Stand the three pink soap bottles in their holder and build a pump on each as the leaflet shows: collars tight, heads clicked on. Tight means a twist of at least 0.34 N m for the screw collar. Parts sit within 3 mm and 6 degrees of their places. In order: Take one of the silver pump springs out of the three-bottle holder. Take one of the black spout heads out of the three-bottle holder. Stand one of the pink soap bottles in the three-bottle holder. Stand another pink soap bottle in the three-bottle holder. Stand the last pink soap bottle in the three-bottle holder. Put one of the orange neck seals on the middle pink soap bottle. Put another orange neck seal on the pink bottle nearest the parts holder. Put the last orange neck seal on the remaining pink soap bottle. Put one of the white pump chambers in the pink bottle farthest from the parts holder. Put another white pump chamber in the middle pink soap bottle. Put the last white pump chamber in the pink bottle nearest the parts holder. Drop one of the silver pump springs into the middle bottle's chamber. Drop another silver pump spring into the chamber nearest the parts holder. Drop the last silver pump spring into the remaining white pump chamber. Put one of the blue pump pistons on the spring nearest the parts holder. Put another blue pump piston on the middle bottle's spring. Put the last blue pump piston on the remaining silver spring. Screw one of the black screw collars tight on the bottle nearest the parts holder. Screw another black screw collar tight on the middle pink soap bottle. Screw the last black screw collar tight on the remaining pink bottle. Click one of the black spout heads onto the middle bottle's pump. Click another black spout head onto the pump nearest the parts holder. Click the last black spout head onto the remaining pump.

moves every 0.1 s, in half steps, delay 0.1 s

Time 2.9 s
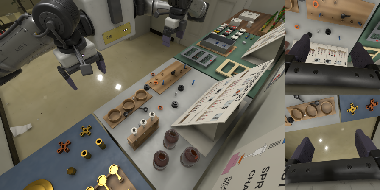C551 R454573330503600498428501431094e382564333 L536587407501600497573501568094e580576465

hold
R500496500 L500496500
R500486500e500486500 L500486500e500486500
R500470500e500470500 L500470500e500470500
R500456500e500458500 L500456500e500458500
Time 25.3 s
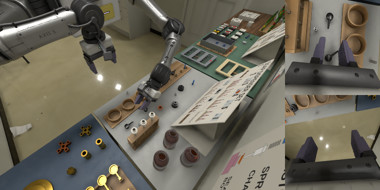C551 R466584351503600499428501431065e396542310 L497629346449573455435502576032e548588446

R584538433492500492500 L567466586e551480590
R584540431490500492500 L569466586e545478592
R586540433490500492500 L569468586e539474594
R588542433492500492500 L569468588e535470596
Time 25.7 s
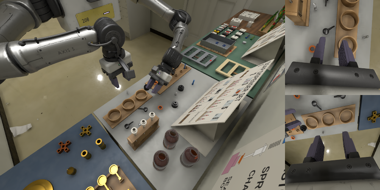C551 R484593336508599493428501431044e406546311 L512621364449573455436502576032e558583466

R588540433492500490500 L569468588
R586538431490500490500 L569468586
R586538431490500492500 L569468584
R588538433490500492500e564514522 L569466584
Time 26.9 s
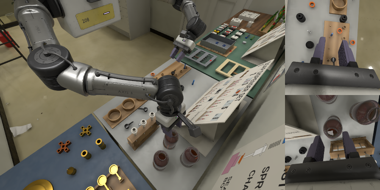C551 R525616304520596480428501431044e439559325 L539608399448573455436502577032e563570502

R500500500
R500504498
R504518496
R508534494498500498500
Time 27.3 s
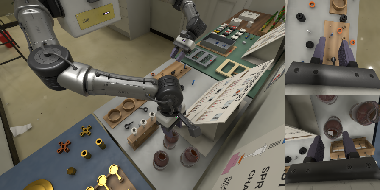C551 R525616304520596480428501431044e439560325 L539608398448573455436502577032e563570502

R508536494
R504528496
R502512496
L500500498
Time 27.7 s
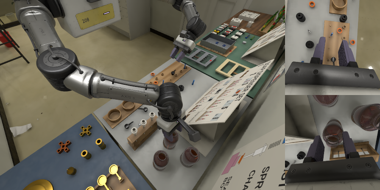C551 R526623302521596479428501431044e441563327 L540608398448573455436502577032e563570502

R500500500
R500500502500500500460
R500502500500500500460
R500500500500500500460
R500500500
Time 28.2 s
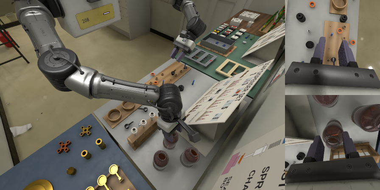C551 R526623302521595479428501431043e441563327 L540608398448573455436502577032e563570502

hold
R500500500500500500466
hold
hold
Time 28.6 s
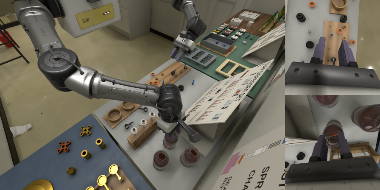C551 R526623302521595479428501431027e441563327 L539608398448573455436502577032e563570502

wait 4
R500476500e498480494
R500450500e494468490
R500422498e488458486
R498408498e490454484
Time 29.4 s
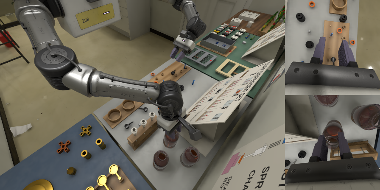C551 R526616303521595479428501431027e440558325 L539608398448573455436502577032e563570502

R498396500e492442484
R496392504 Le502496500
R484398516
R468412534
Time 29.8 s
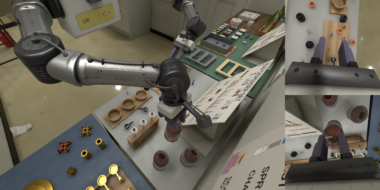C551 R525595303521595479428501431027e436545322 L539608398448573455436502577032e564569502

R448448556
R432474572
R423492580502500502500
R423498580
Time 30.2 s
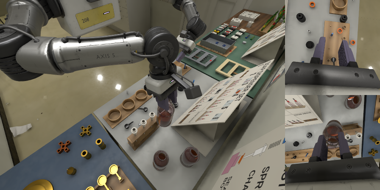C551 R511584318521595479428501431027e423542316 L539608398448573455436502577032e564570502

R425502580
R425502580e452498486
R425502580e454492488
R425502580
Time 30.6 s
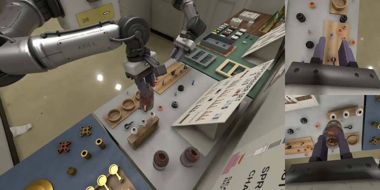C551 R495584335521596479428501431027e412541313 L540608398448573455436502577032e564569502

R423504580
R428510578
R440538564
R454568548
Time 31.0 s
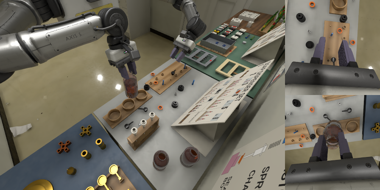C551 R481587350521596479428501431027e407543311 L539608398448573455436502577032e564570502

R474592528e496550502
R492600512e498552502
R500586502e502542504
R500560500
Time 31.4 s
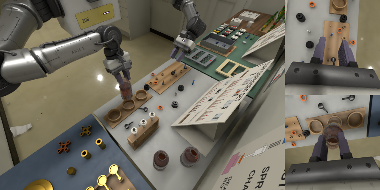C551 R477605354521596480428501431027e406554312 L539608398448573455436502577032e564570502

R500530500
R500510500
hold
hold
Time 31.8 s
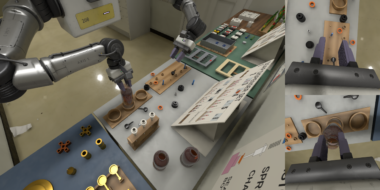C551 R477611354521596480428501431027e406556312 L539608398448573455436502577032e564570502

hold
R500502500
R498508500
R498512500
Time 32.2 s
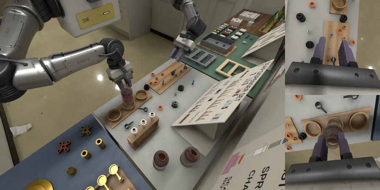C551 R477612354521596480428501431027e406557312 L539608398448573455436502577032e564570502

R500510498
R500510498
R500510500
R500510500
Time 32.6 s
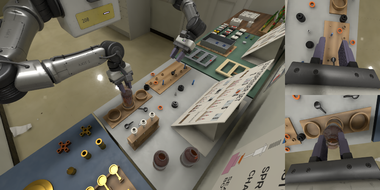C551 R477614354521596480428501431027e406558313 L540608398448573455436502577032e564570502

R500510500
R500510500
R500510500
R500510500
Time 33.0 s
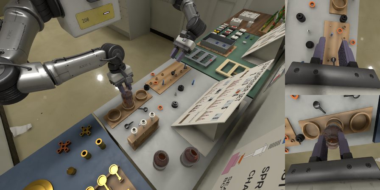C551 R477617354521596480428501431027e406560313 L539608398448573455436502577032e564570502

R500510500
R500510500
R500510500
R500510500
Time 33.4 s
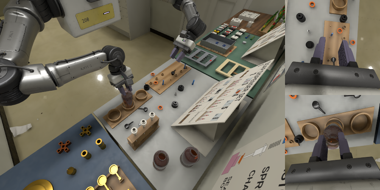C551 R477619354521596480428501431027e406561313 L539608398448573455436502577032e564570502

R500510500
R500510500
R500508500
R500498500
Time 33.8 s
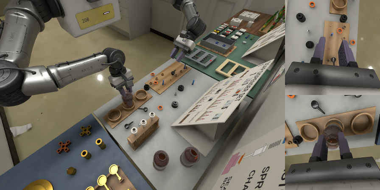C551 R477621354521596480428501431027e406562313 L539608398448573455436502577032e564570502

hold
hold
hold
hold
hold
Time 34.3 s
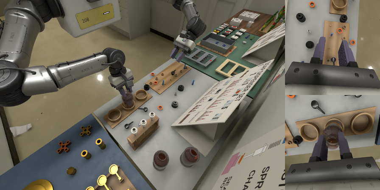C551 R477621354521596480428501431027e406562313 L539608398448573455436502577032e564570502

R500500500500500500515
hold
hold
hold
hold
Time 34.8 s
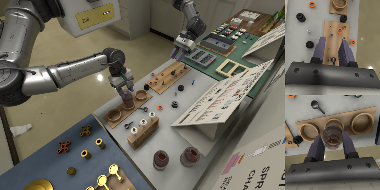C551 R477621354521596480428501431042e406562313 L540608398448573455436502577032e564570502

hold
R500476500
R502452496
R512440476
R522446456500500500505
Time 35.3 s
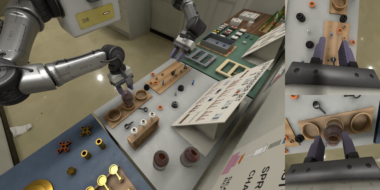C551 R478613352521596480428501431042e405558312 L539608398448573455436502577032e564570502

R534468430
R545490412e500482498
R547502404e506490500
R549502402500500500497e508492500
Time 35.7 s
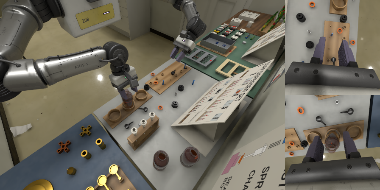C551 R485609337520596480428501431047e405554312 L539608398448573455436502577032e564570502

R549504402e516496502
R551504402e524496504
R549504404
R549502404
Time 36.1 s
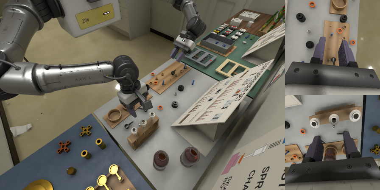C551 R497610314520596480428501431044e410553313 L539608398448573455436502577032e564570502

R549504402
R549506400
R549506402
R547508410
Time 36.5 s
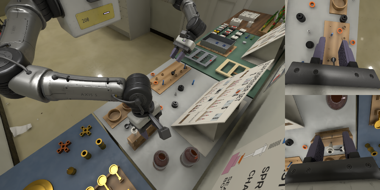C551 R507610293520596480428501431044e421555316 L539608398448573455436502577032e564570502

R534522436
R520536466
R508530488e516508512
hold
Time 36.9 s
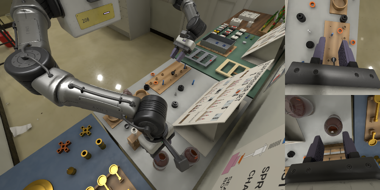C551 R512616284520596480428501431044e431558320 L539608398448573455436502577032e564570502

hold
hold
R504518498
R506536494
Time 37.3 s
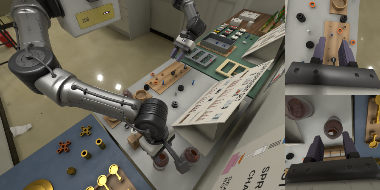C551 R512616283521596480428501431044e431558321 L539608398448573455436502577032e564570502

R506538494
R504526494
R502514496
hold
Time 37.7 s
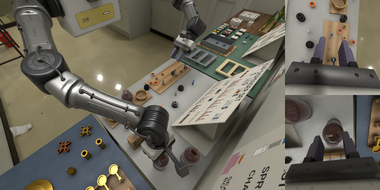C551 R513623282520596480428501431044e434562323 L539608398448573455436502577032e564570502

hold
R500500500498498500460
R500500500498498500460
R500500500500500500460
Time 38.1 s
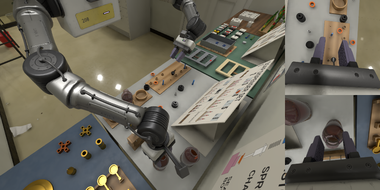C551 R514623282521596479428500430044e434562323 L540608398448573455436502577032e564570502

hold
R500500500500500500460
R500500500500500500466
hold
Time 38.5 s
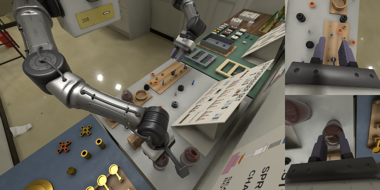C551 R514623282521596479428500430027e434562323 L540608398448573455436502577032e564570502

hold
hold
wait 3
R500474500
R500446502
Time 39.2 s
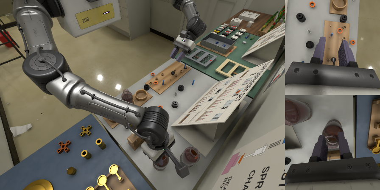C551 R513622282520596480428500430027e434561323 L539608398448573455436502577032e564570502

R496418504
R488404510e464448476
R480394518e456442474
R474392526e450440476
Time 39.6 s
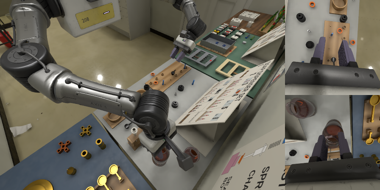C551 R510599285521596479428500431027e427551318 L539608398448573455436502577032e564569502

R462404540e442448476 Le500502500
R450420552e432458474
R436448566e420472477
R426470576e416484479
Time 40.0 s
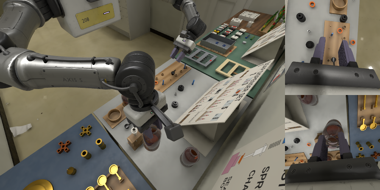C551 R501585295521596479428500431027e413542313 L539608398448573455436502577032e564570502

R419490581e416492483 Le502494500
R417498583e420496487
R417502583e426500494 Le500506500
R419500581e428498496
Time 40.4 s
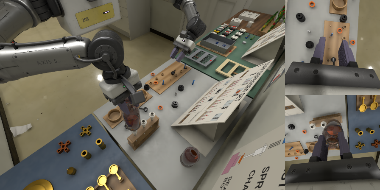C551 R482584315521595479428500430027e396540310 L540608398448573455436502577032e564569502

R419508581e434504498
R421512582e444504502
R432540572e452514500
R440568560
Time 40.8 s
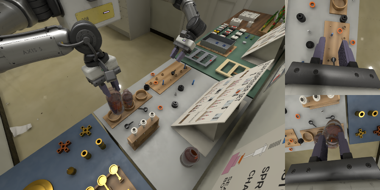C551 R468588329521596479428500430027e384542310 L539608398448573455436502577032e564570502

R452586548502500500500
R466596536
R480584524
R490562512
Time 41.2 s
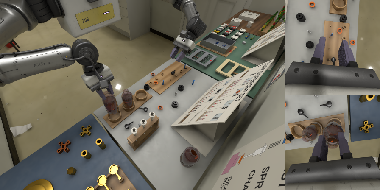C551 R460607337521596480428501431027e379552311 L539608398448573455436502577032e564569502

R496532504
hold
hold
hold
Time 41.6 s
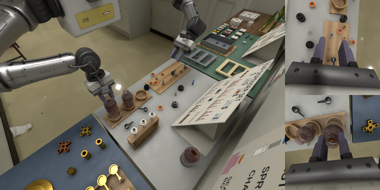C551 R460611338521596480428501431027e379554311 L539608398448573455436502577032e564569502

hold
R500502500
R500506498
R500510498
